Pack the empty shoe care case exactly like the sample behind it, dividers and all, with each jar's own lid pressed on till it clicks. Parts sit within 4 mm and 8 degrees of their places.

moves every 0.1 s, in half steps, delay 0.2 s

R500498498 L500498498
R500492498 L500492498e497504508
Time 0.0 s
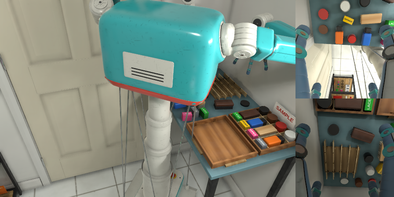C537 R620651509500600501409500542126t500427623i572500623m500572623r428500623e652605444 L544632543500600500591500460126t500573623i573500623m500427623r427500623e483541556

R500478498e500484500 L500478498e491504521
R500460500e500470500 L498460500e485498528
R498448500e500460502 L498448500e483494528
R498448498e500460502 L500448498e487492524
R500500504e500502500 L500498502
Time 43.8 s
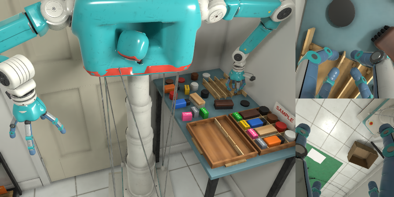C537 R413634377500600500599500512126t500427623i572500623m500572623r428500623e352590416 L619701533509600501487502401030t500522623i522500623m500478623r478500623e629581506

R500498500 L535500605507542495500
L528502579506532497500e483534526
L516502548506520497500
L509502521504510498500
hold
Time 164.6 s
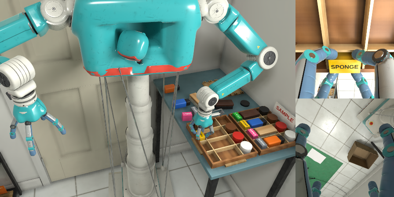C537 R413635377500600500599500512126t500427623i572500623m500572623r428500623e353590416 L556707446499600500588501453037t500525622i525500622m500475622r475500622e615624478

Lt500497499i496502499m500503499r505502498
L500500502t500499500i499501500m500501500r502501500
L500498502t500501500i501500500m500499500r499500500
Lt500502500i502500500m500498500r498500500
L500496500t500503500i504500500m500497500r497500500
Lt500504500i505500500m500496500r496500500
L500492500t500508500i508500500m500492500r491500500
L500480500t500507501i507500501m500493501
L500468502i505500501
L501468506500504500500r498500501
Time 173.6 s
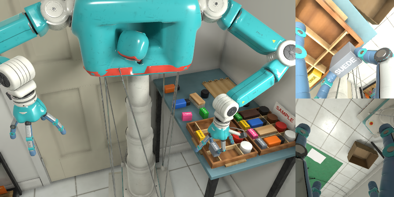C537 R413635377500600500599500512126t500427623i572500623m500572623r428500623e353590416 L564694417500600500528500404042t500528623i578500621m500473623r416500618e620608450

hold
L500500500t500485494m500523490
L502512500t500488496m500519493
L504528502t500490497m500516494
L504540502t500491497m500515495
L502542500t500492497m500513495
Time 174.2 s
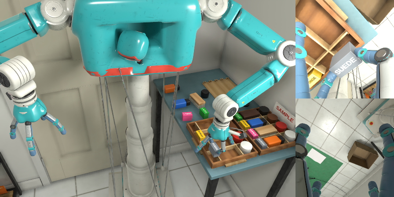C537 R413635377500600500599500512126t500427623i572500623m500572623r428500623e353590416 L565696417500600500528500404042t500529623i578500621m500473623r416500618e619609450

L500536502m500512496
L500524502t500492498
L500514502t500493498m500511497
L498506500m500510497
hold
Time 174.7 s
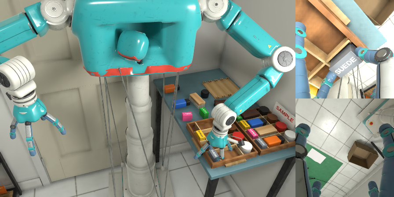C537 R413635377500600500599500512126t500427623i572500623m500572623r428500623e353590416 L565706416500600500529500404043t500529623i578500621m500473623r416500618e617613451

Li501500499r499500499
hold
L500500502
Lt500495499i500500499m500507498
Lt500498500i499500500m500502500r498500499
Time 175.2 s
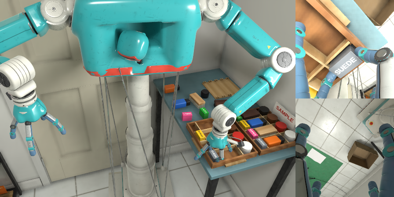C537 R413635377500600500599500512126t500427623i572500623m500572623r428500623e353590416 L565706416500600500528500404043t500529623i579500620m500473623r418500620e617614450

Lt500501500m500499500
L500498500t500502500i500500501m500498500
L500496502t500504500m500497500
Lt500505500m500496500
L500492500t500507500i508500495m500491500r494500496
L500480500t500503500i510500494m500491500r495500496
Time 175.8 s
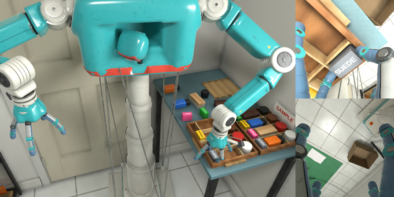C537 R413635377500600500599500512126t500427623i572500623m500572623r428500623e353590416 L565706417500600500528500404050t500533623i579500621m500470623r416500618e617614451

L498468502i510500493m500494500r491500493
L497466508500498500500i510500493m500498500r494500496
L494472521500494500500i507500494r492500494
L486478550500488500500i507500494
L476480582500480500500r497500497e508512549
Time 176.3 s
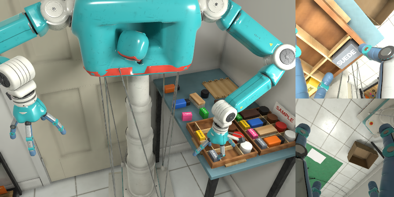C537 R413635377500600500599500512126t500427623i572500623m500572623r428500623e353590416 L565701418500600500530500404061t500537623i591500613m500463623r408500612e618611451

L467486609500472500500r497500497e504524568
L463492625500466500500
L462496632500466500500r497500497
L460496632500466500500
L460496632502466500500
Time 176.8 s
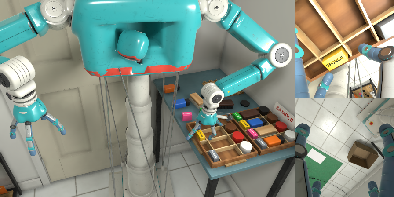C537 R413635377500600500599500512126t500427623i572500623m500572623r428500623e353590416 L556698447500600500553500415061t500536623i592500612m500463623r406500611e620617469

L461496630502466500500
L466496615500470500500
L469496596500476500500
L481496563500484498500
L492496531500492498500
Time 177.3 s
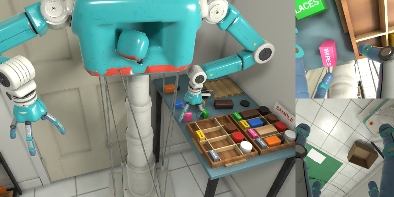C537 R413635377500600500599500512126t500427623i572500623m500572623r428500623e353590416 L547698479500600501575501434061t500536623i592500612m500463623r406500611e615622494

L497498510
L498498504
hold
hold
hold
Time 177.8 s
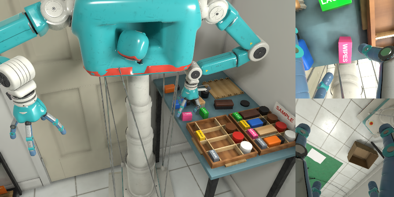C537 R413635377500600500599500512126t500427623i572500623m500572623r428500623e353590416 L546698483501600501577500437061t500536623i592500612m500463623r406500611e613623497

hold
L500498498
L500498498
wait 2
Lt500502501i502500498m500499501r498500498
Lt500511502i497500502m500490502r503500502
Lt500521503i489500507m500477503r512500508
Lt500530500i484500509m500469500r518500510
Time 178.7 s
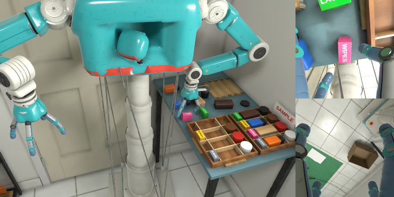C537 R413635377500600500599500512126t500427623i572500623m500572623r428500623e353590416 L546698483501600501577500437062t500538624i592500613m500462624r407500611e613623497

Li486500507m500473498r516500508
Lt500517497
hold
hold
hold
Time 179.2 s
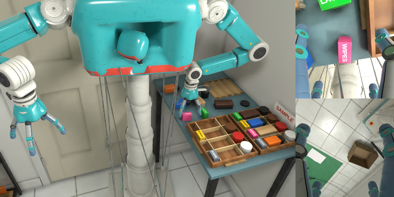C537 R413635377500600500599500512126t500427623i572500623m500572623r428500623e353590416 L546698483501600501577500437126t500569624i574500623m500430624r427500623e613623497

L500498500t500490500i492500500m500508499r509500500
L500500500500500502500t500488500i488500500m500512499r512500500
L500506500t500489500i489500500r512500500
L502512502t500492499i490500499m500510499r511500499
L500518502t500494500i489500500m500512500r511500500
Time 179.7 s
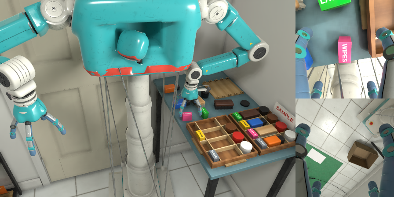C537 R413635377500600500599500512126t500427623i572500623m500572623r428500623e353590416 L546698483500600501577501437113t500563624i564500624m500437624r437500624e613623497

L498522502t500495500i489500500m500512500r512500500
L498526500t500495500i488500500m500513500r512500500
L500528500t500493500i489500500m500512500r512500500
L500522500t500492500i489500500m500512500r512500500
L500514502t500492500i490500500m500505500r505500500
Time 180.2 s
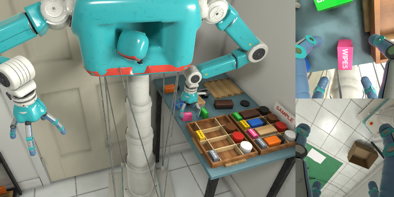C537 R413635377500600500599500512126t500427623i572500623m500572623r428500623e353590416 L546705483500600501577501437088t500554623i549500623m500453623r453500623e612625496

Lt500492500i495500500m500505500r505500500
Lt500492500i496500500m500503500r503500500
Lt500497500m500502500r502500500
Lt500497500i491500499m500508499r508500499
L500498500t500496500i496500500m500504500r504500500
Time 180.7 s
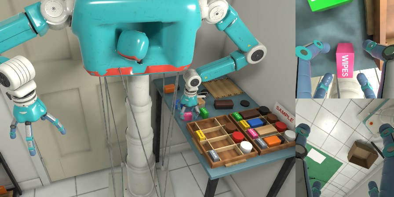C537 R413635377500600500599500512126t500427623i572500623m500572623r428500623e353590416 L546708483500600501577501437067t500542624i539500623m500462623r462500623e611626496

Lt500488500i489500500m500512500r512500500
Lt500487499i488500500m500511500r511500500
Lt500487499i488500500m500512500r512500500
Lt500488500i494500500m500505500r505500500
Lt500495500i499500500m500499500r500500499
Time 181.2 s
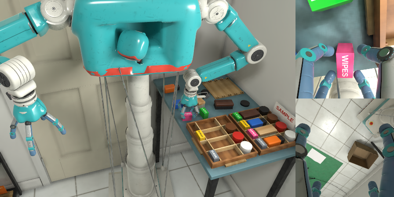C537 R413635377500600500599500512126t500427623i572500623m500572623r428500623e353590416 L546708483500600501577501437048t500532624i529500623m500471623r471500623e611626496

Lt500496498i490500496m500510496r510500496
Lt500490494i480500490m500520491r520500491
Lt500484492i473500486m500527487r526500487
Li475500487m500524488
hold
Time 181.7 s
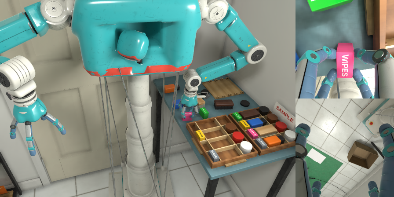C537 R413635377500600500599500512126t500427623i572500623m500572623r428500623e353590416 L546708483500600501577501437037t500526623i523500623m500476623r475500623e611626496

Li477500488
hold
L500494500r524499488
L500486500
L500472500
L502446498500496500500
L503428492500490500500
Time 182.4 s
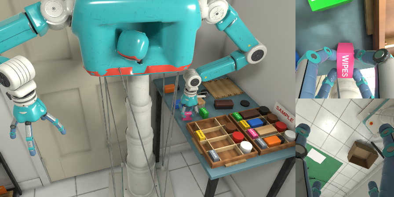C537 R413635377500600500599500512126t500427623i572500623m500572623r428500623e353590416 L546707483500600501577501437035t500525622i522500622m500477622r476500622e612625496

L507434475500474500500
L515450454500456498500
L520472433500436498500
L523490421500422500500
L526498416500416500500
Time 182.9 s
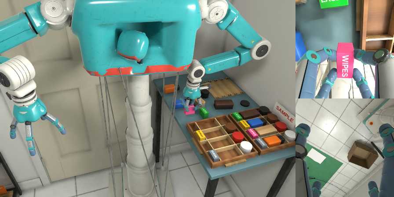C537 R413635377500600500599500512126t500427623i572500623m500572623r428500623e353590416 L548692476500600501591500458035t500525622i522500622m500477622r476500622e615621497

L526498416500416498500i477499489r524499489
L524498414500416498500i477499489r523499489
L526498414498416498500i477499489r523499489
L526498414498416500500i477499488r523499488
L524498418498418500500i477499488r523499488
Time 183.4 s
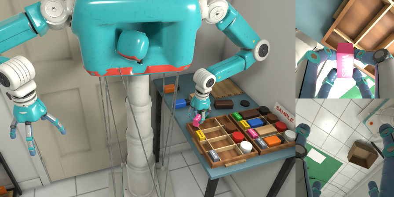C537 R413635377500600500599500512126t500427623i572500623m500572623r428500623e353590416 L554692453500600501594500534035t500525622i522500622m500477622r476500622e612626494

L523502425498426498500i477499488r523499488
L519506437500436498500i477499489r523499489
L513508460500458500500i477498489r523498489
L508506479498478500500i477498489r523498489
Li477498488r523498488
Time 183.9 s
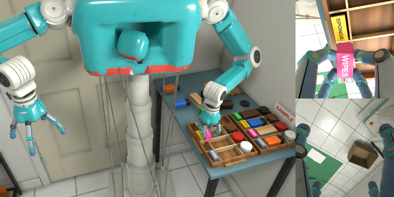C537 R413635377500600500599500512126t500427623i572500623m500572623r428500623e353590416 L560693433500600501552499585035t500525622i522500622m500477622r476500622e604634490

Li477498488r523498488
Li477498488r523498489
Li477498488r523498489
Li477498488m499523488r523498489
Li477498488m499523488r523498488
Li477498488m499523488r523498488
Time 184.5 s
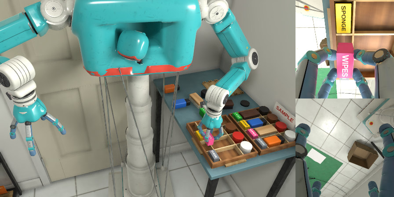C537 R413635377500600500599500512126t500427623i572500623m500572623r428500623e353590416 L560694431500600500547500588035t500525622i522500623m500477622r476500622e603634490

Li477498488m499523488r523498489
L498506500500498500500t500489495i481498491m499519491r519498492
L498522500t500491496i485498493m499516493r516498493
L498536500500496500500t500493497i487498495m499513495r513498495
L498544500t500494498i489498496m499512496r512498496
L498540500t500495498i490498496m499510496r511498496
L498530500i490498496m499510496r510498496
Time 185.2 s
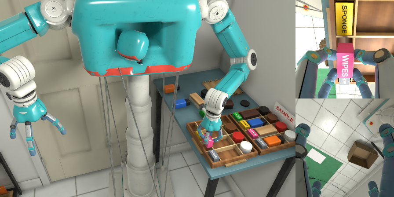C537 R413635377500600500599500512126t500427623i572500623m500572623r428500623e353590416 L560700431500600500545500589035t500525622i522500623m500477623r476500623e601636490

L498520500t500496499i491498497r510498497
L500510502i491498497m499509497r509498497
L500504502t500496499i492498497m499509497r509498497
Li492498497m499508497r509498497
Li492498497m499508497r509498497
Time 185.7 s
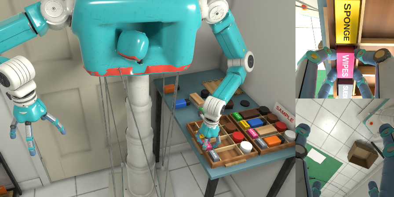C537 R413635377500600500599500512126t500427623i572500623m500572623r428500623e353590416 L560706431500600500545500589036t500526623i523500623m500476623r476500623e600637490

Li493498497m499508497r508498497
Li493498497m499508497r508498497
Lt500498499i496499499m500504499r504499499
L500500502t500501500i500500501m500500501r500500501
L500498502t500502500i501500500m500499500r499500500
Lt500503500i503500500m500497500r497500500
L500498502t500504500i504500500m500496500r496500500
L500496500t500508500i511500500m500491500r491500500
L500486500t500508500i512500500m500490500r490500500
L502472500t500504500r493500500
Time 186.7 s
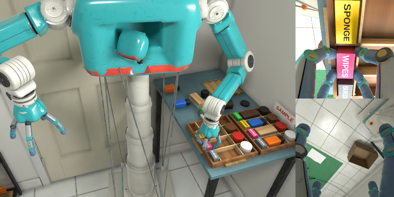C537 R413635377500600500599500512126t500427623i572500623m500572623r428500623e353590416 L560706431500600500545500589046t500531623i527500623m500472623r471500623e600637490

L503466506i504500500m500497500r497500500
L502470516t500499500i500500501r501500500
L505474540500498500500i499500500r501500500
L511478577i499500500
L515482609500498500500
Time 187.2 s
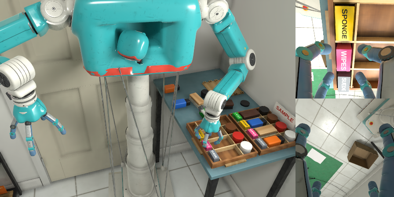C537 R413635377500600500599500512126t500427623i572500623m500572623r428500623e353590416 L560700435500600500545500590057t500535623i535500623m500465623r465500623e602634494

L518490631
L519494641500498500500
L519496643
L518496633502498500500
L515496621502496500500
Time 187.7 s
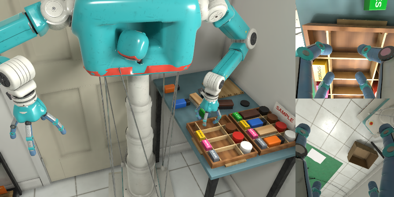C537 R413635377500600500599500512126t500427623i572500623m500572623r428500623e353590416 L566698469500600500543500590057t500535623i535500623m500465623r465500623e608615521

L511496591
L509498555
L505498524
hold
hold
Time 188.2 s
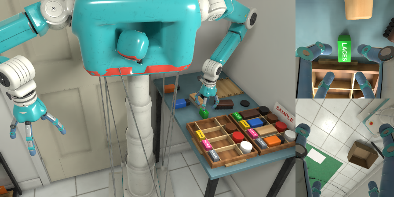C537 R413635377500600500599500512126t500427623i572500623m500572623r428500623e353590416 L569698489500600501541499591057t500535623i535500623m500465623r465500623e608601532

hold
L498514502t500502500i502500500m500498500r498500500
L496530502
L496536500498498502500
L498536500
L498526500500500500500
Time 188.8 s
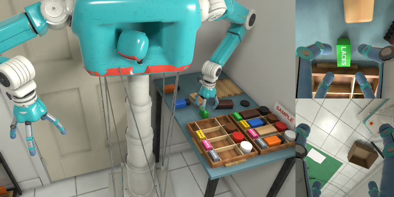C537 R413635377500600500599500512126t500427623i572500623m500572623r428500623e353590416 L568702490500600501541499591059t500536623i536500623m500464623r464500623e606603532

L500514500
L500504500
hold
hold
Lt500492500i492500500m500508500r508500500
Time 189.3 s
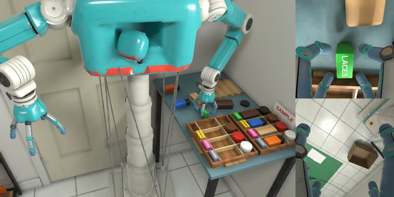C537 R413635377500600500599500512126t500427623i572500623m500572623r428500623e353590416 L568708490500600500540500591060t500537623i537500623m500464623r463500623e604607532

Lt500489500i488500500m500512500r512500500
Lt500489500i488500500r512500500
Lt500489500i489500500m500511500r511500500
Lt500497499i494500498m500506498r506500498
Lt500492496i486500494m500514494r514500494
Lt500486493i478500489m500522489r522500489
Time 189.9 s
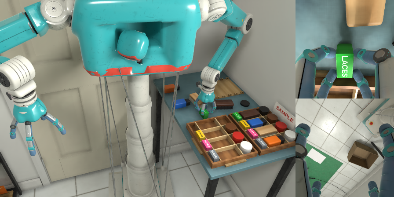C537 R413635377500600500599500512126t500427623i572500623m500572623r428500623e353590416 L568708490500600500540500591039t500526623i526500623m500474623r474500624e604607532

Lt500485493i478500489m500522489r523500489
Lr521500489
Li480500490
hold
hold
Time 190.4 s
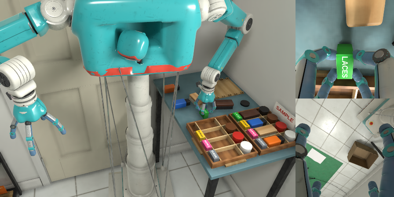C537 R413635377500600500599500512126t500427623i572500623m500572623r428500623e353590416 L568708490500600500540500591034t500524622i523500622m500476622r477500622e604607532

L500488500
L498476500
L498452498
L495432491
L484432472500502500500
L471446447500504500500
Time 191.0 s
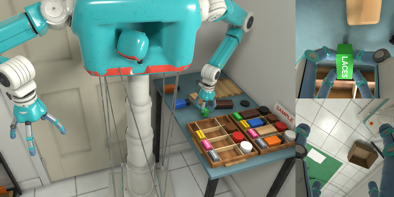C537 R413635377500600500599500512126t500427623i572500623m500572623r428500623e353590416 L568701489500600500540500591034t500524622i523500622m500476622r477500622e607602533

L456468421500506500500
L446488404500506500500
L448502406500506500500
L454508421500506500500
L469508447
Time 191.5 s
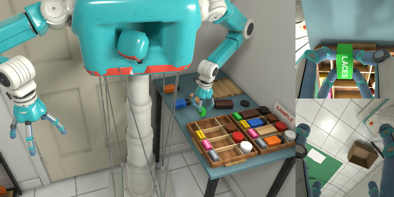C537 R413635377500600500599500512126t500427623i572500623m500572623r428500623e353590416 L559692473500600500544500590034t500524622i523500622m500476622r477500622e604615526

L485506474
L495502493
hold
hold
L498514500t500489495i483500492m500518492r518500492
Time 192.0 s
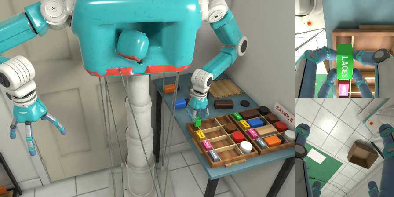C537 R413635377500600500599500512126t500427623i572500623m500572623r428500623e353590416 L551694461500600500547500588034t500524622i523500622m500476622r477500622e598628516

L498532500t500491497i486500494m500514494r514500494
L498544500t500493498i489500496m500512496r512500496
L498546502t500495498i491500496m500510496r510500496
L498536502t500495498i492500497m500508497r508500497
L500524500t500496498i493500497m500507497r508500497
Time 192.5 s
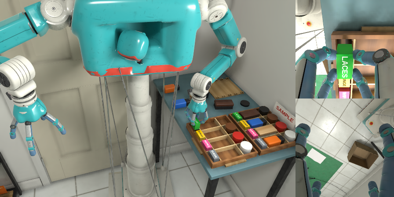C537 R413635377500600500599500512126t500427623i572500623m500572623r428500623e353590416 L551702461500600500547500588035t500524622i524500622m500476622r476500622e596630515

L500514500i494500498m500507498r507500498
L500508500t500496499m500506498
Lt500497499i495500498r506500498
Li495500499
L500504502m500505498
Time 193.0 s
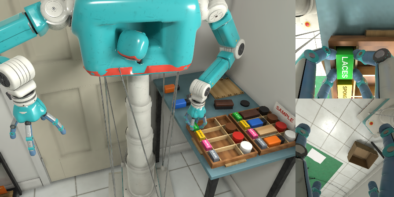C537 R413635377500600500599500512126t500427623i572500623m500572623r428500623e353590416 L551707461500600500547500588036t500525622i524500622m500476622r476500622e595631515

hold
Lt500498500i496500499m500504499r504500499
L500502502t500499500i499500500m500501500r501500500
Lt500501500i501500500m500499500r499500500
L500500502t500502500i502500500m500498500r498500500
L500498502t500504500i504500500m500497500r497500500
L500494500t500505500i505500500m500496500r496500500
L500492500t500508501i508500501m500492501r492500501
L500480500t500506501i507500501m500492501r492500501
L498468502m500495501r495500501
L497468510500504500500
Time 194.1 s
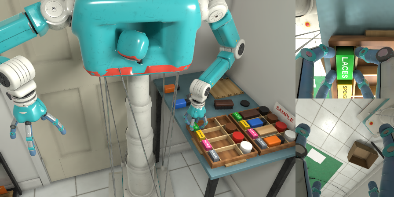C537 R413635377500600500599500512126t500427623i572500623m500572623r428500623e353590416 L551706461500600500547500588050t500532622i531500622m500469622r469500623e596631515

L495472523500512500500
L484476554500528500500
L474480586500546500500
L467488613500560500500
L465494629500568500500
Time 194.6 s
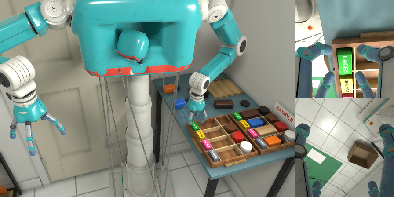C537 R413635377500600500599500512126t500427623i572500623m500572623r428500623e353590416 L549699469500600500559500580055t500535623i534500623m500466623r466500623e599625520

L462496636500572500500
L462496636500574500500
L462496634502574500500
L462496636502572500500
L460496636500572502500
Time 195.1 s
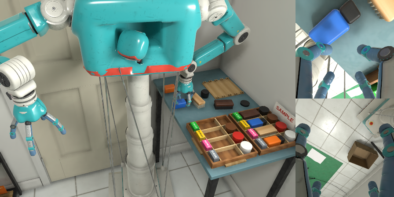C537 R413635377500600500599500512126t500427623i572500623m500572623r428500623e353590416 L539699504500600500596500528056t500535623i534500623m500466623r466500623e601615530

L462496634500570502500
L466496621500564502500
L470496602500554502500e474506515
L482496567500536500500
L490496533500518500500
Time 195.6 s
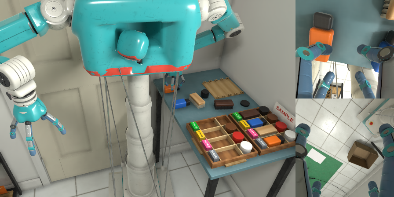C537 R413635377500600500599500512126t500427623i572500623m500572623r428500623e353590416 L530699539499600500594501465056t500535623i534500623m500466623r466500623e594613536

L495496513502508500500
hold
hold
L502514500500498500500t500504500i504500500m500495500r495500500
L504532500t500512500i512500500m500488500r488500500
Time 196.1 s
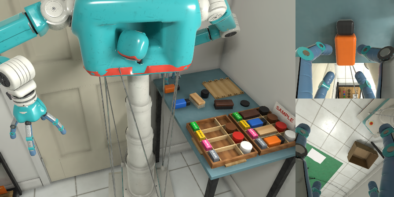C537 R413635377500600500599500512126t500427623i572500623m500572623r428500623e353590416 L528698546500600500588500452056t500535623i534500623m500466623r466500623e593613537

L504538500500498500500t500511500
L502536500
L502526502
L500516500
hold
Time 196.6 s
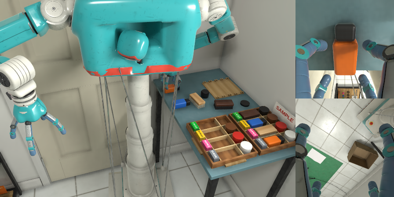C537 R413635377500600500599500512126t500427623i572500623m500572623r428500623e353590416 L529706546500600500589500454077t500545623i545500623m500455623r455500623e591617536

hold
hold
Lt500491500i491500500m500509500r508500500
Lt500488500i488500500m500512500r512500500
Lt500488500i488500500m500512500r512500500
Lt500490500i489500500m500511500r512500500
